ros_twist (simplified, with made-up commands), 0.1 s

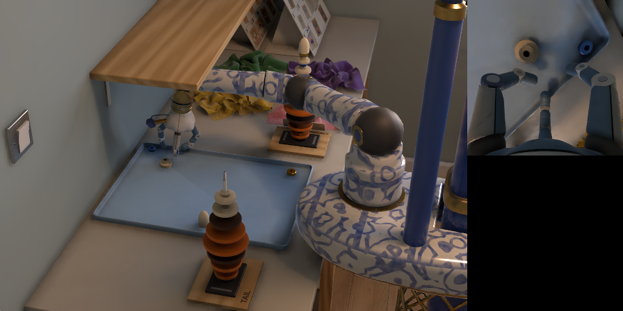R 657 -210 28, 16 -3 -99, 26 -96 7, 43, tips 0 -22 132, 39 23 146, -19 11 132. Base. Camera -99 1492 1184, 27 -80 -54, -95 -32 -1

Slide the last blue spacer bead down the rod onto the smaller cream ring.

twist: {linear: {x: 0.022, y: -0.001, z: -0.002}, angular: {x: 0.00, y: 0.00, z: 0.00}}
gripper: {position: 0.043}
thumb: {thumb_x: 0.000, thumb_y: 0.000, thumb_z: 0.000}
index: {index_x: 0.000, index_y: 0.000, index_z: 0.000}
middle: {middle_x: 0.000, middle_y: 0.000, middle_z: 0.000}
cmd_vel: {linear: {x: 0.000, y: 0.000}, angular: {z: 0.00}}
